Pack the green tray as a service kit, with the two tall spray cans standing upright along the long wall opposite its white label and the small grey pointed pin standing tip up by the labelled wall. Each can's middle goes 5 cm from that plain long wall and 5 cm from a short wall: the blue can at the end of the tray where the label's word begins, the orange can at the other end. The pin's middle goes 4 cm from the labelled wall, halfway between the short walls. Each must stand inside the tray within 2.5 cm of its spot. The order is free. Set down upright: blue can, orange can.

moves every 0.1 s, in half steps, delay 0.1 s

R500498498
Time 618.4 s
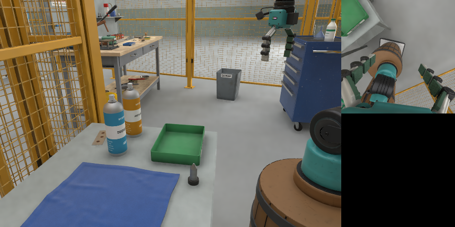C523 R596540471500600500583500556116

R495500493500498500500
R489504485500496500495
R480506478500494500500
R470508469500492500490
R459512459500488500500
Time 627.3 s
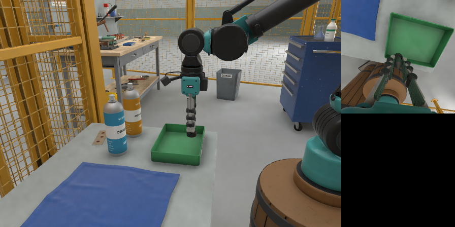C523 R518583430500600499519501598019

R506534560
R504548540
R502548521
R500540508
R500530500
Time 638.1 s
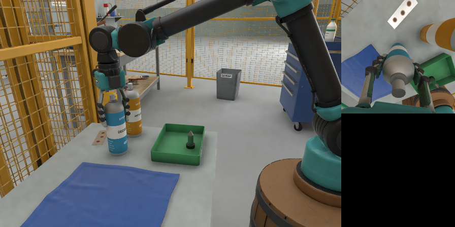C523 R455581437501600500583499556063

R502460498
R506450499
R510444500
R521442498
R534448495
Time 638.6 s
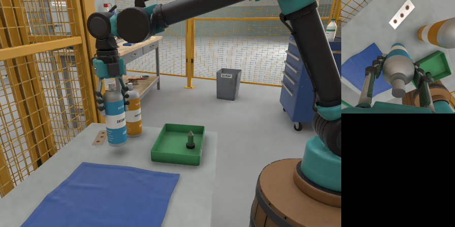C523 R456570437501600500583500556063

R550462494
R560478494
R565488493
R563494491
R563496491
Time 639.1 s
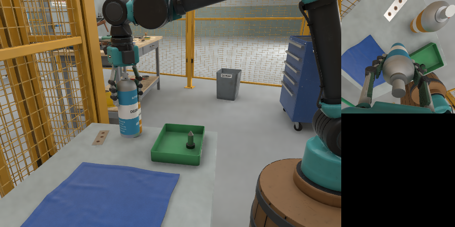C523 R469562435500600500583500556063

R565494493
R566494495
R567494493500500500500
R565496493
R563498492
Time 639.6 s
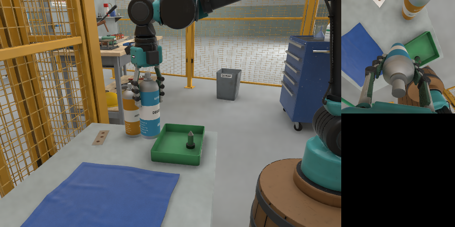C523 R487563433500600500583500556063

R559504492
R549510492
R534516495
R519520498
R508518500
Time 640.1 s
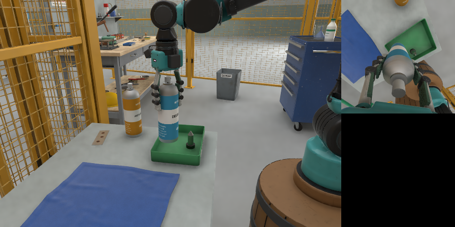C523 R501566431500600500583500556063

R504512501
R502504500
hold
hold
hold
hold
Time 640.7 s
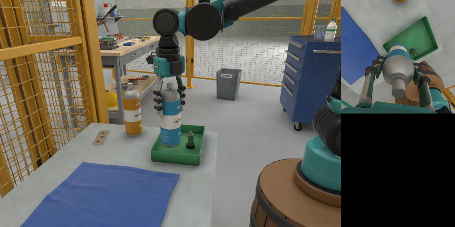C523 R502570431500600500583500556063

R500496498
hold
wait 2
R502498500
R502504500
R502506500
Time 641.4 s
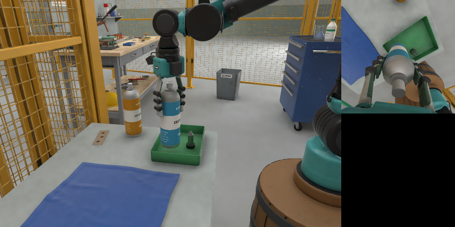C523 R501571431500600500583500556063

R502504500
R502504500
R500504500
R500506500
R500506498
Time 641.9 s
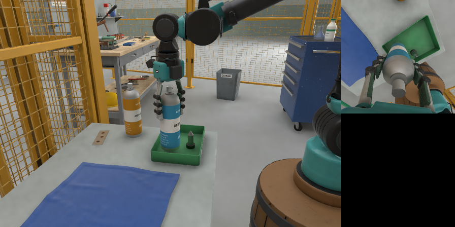C523 R501573432500600500583500556063

R500506498
R500504500
R500504502
R502504500
R502504498
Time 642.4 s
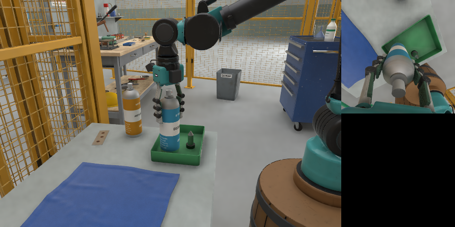C523 R501576432500600500583500556063

R502504498
R502502500
R502500500
R504498501
R504498501
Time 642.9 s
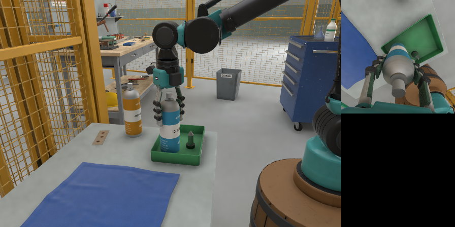C523 R501578432500600500583500556063

R502498500
R500500500
R500500500
R502500500
R502500500
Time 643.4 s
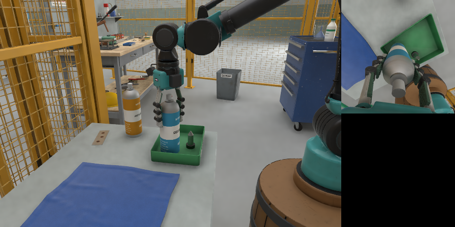C523 R501580432500600500583500556063

R502500498
R502500498
R502494500
hold
hold
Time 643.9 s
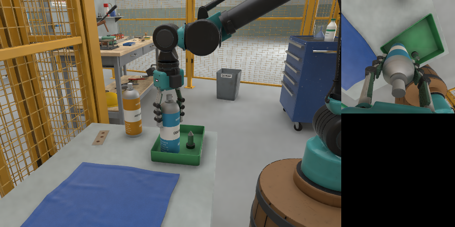C523 R501580432500600500583500556063

R502496498
hold
hold
R502498500500500500539
hold
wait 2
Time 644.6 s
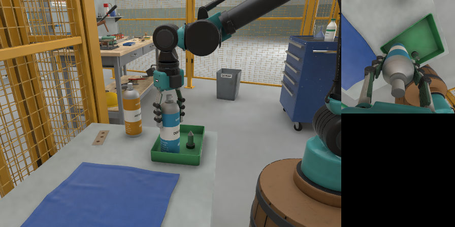C523 R501580432500600500583500556069

hold
hold
hold
hold
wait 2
R500484498
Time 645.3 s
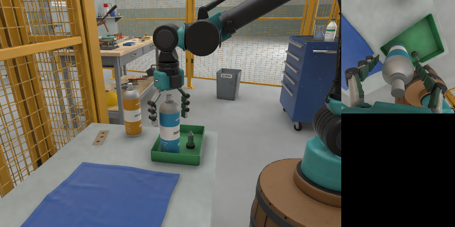C523 R501580432500600500583500556102

R500470498
R500458498
R498446498
R498432498
R500424500
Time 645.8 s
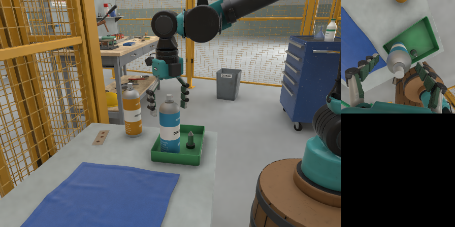C523 R501569432501600500583500556103

R497420505
R489420514
R473432533
R457448548
R447470559
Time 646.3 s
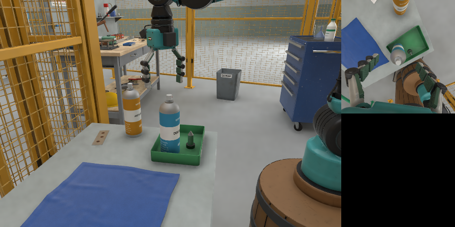C523 R496549437501600500583500556102

R444488564
R441498568502500502500
R439500567
R439498567
R441498568
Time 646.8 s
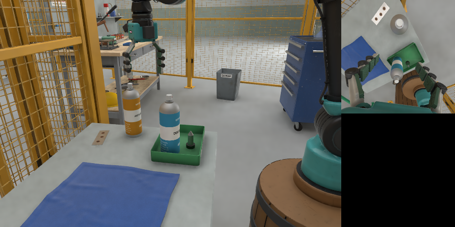C523 R479547455500600500583500556102

R444498564
R448502555
R461516541
R476528526
R491528514
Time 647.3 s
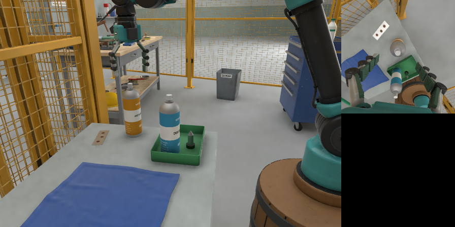C523 R465550470500600500583500556102

R499524504
R502512500
hold
hold
hold
R500508500
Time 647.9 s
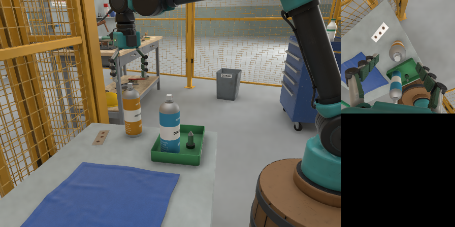C523 R464555471500600500583500556102

R500518500
R500526500
R502534500
R502542500
R502548500
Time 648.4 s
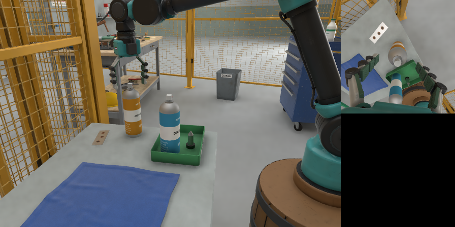C523 R464563471500600500583500556102

R502552500
R500554500
R502546502
R504538501
R504526499
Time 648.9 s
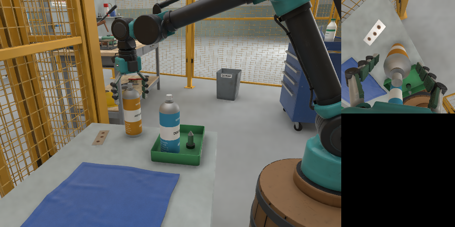C523 R464577472500600500583500556102

R502518498
R502508498
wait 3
R502496500500500500460
R502496500500500500460
R502496498500500500460
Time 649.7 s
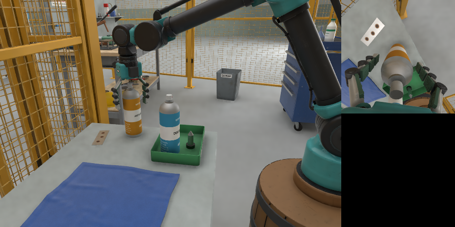C523 R464581471500600500583500556102

hold
hold
R502498500500500500460
hold
hold
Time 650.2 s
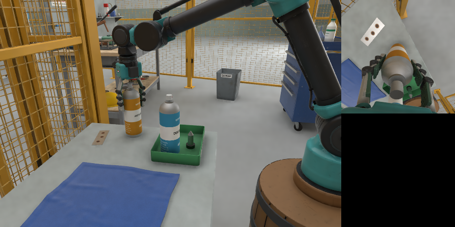C523 R464581471500600500583500556065

hold
hold
hold
R502496500500500500490
hold
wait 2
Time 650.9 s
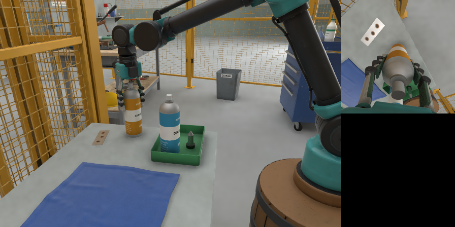C523 R464581471500600500583500556063

hold
R502490498
R501482496
R501472496
R502464498
R504454499
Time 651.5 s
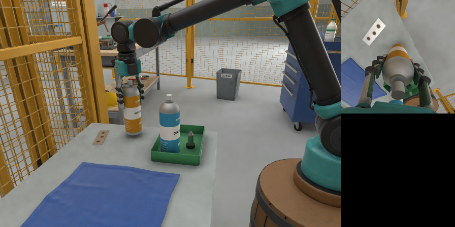C523 R464578471500600500583500556063

R505446497
R513442495
R526444491
R544460487
R557476483
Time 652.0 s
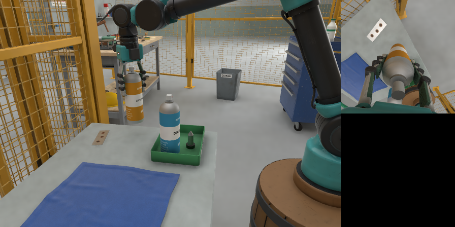C523 R468564469500600500583500556063

R561488482
R560492484
R560494486
R558496485
R560496484
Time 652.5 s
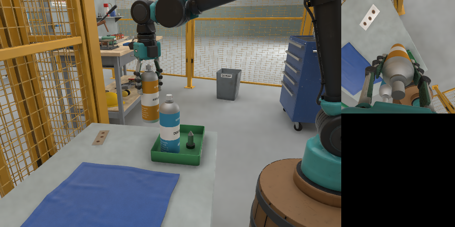C523 R484563465500600500583500556063

R562496484
R562494484
R559496483
R550504484
R541512488
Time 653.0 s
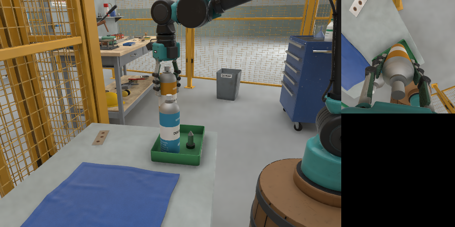C523 R500564461500600500583500556063

R528518492
R518522493
R509518496
R504512499
hold
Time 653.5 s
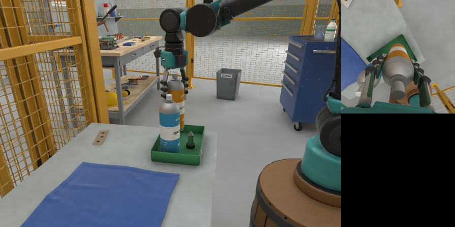C523 R505570459500600500583500556063

hold
hold
R502498498
R504504499
R504506499
R502506500
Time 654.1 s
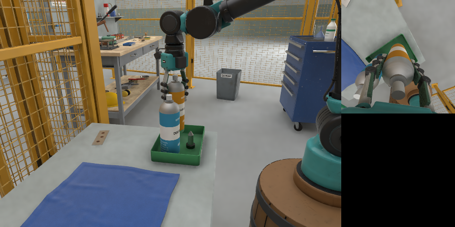C523 R506572459500600500583500556063

R502506500
R504506501
R504506501
R502506500
R502504498
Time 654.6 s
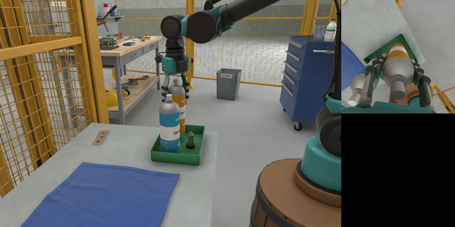C523 R506575459500600500583500556063

R502504498
R502504498
R504506499
R504504499
R502500500
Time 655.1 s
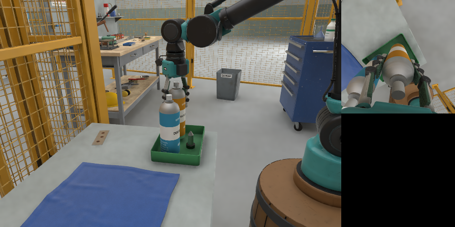C523 R507578459500600500583500556063

R500500500
R500500500
R502500500
R502500500
R502500498
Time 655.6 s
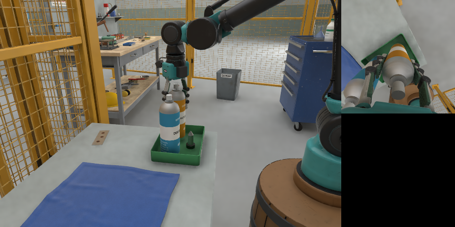C523 R506579460500600500583500556063

R502500498
R502498498
R502498498
R502498498
R502494500
hold
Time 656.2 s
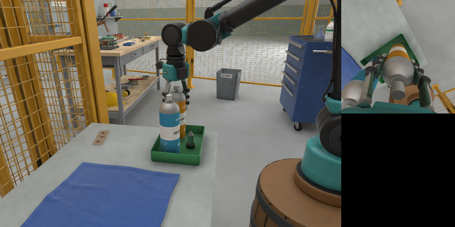C523 R507580459500600500583500556063

R500496498
R500496498
hold
hold
R502498498500500500537
hold
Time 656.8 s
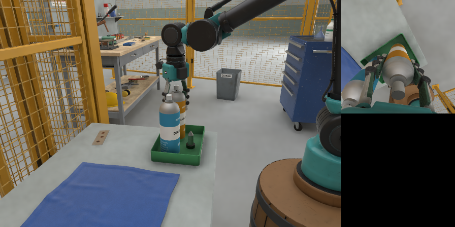C523 R507580459500600500583500556063

hold
hold
hold
hold
hold
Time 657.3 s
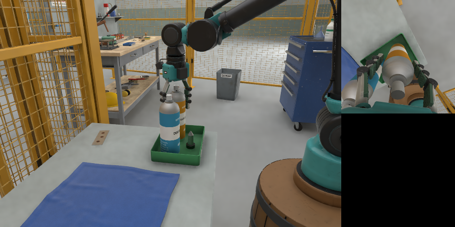C523 R507580459500600500583500556089

hold
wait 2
R502486500
R500474500
R500462500
R500450500
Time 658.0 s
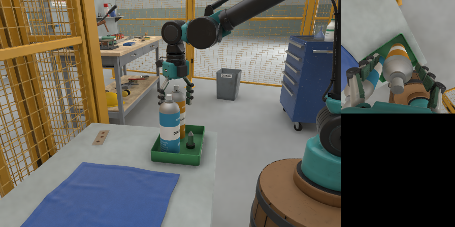C523 R507578459500600500583500556100

R502438500
R502428502
R502418500
R502412498
R503412496
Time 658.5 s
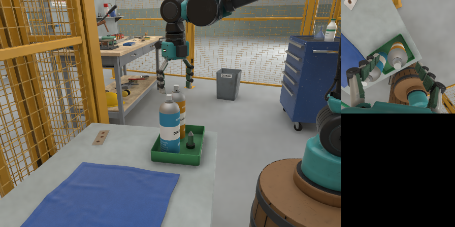C523 R506560460500600500583500556101

R501414496
R500416498
R502422500
R500436500
R500448500
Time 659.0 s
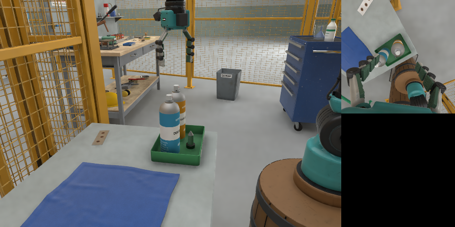C523 R507537459500600500583500556100

R500460500
R500470498
R501484496
hold
hold
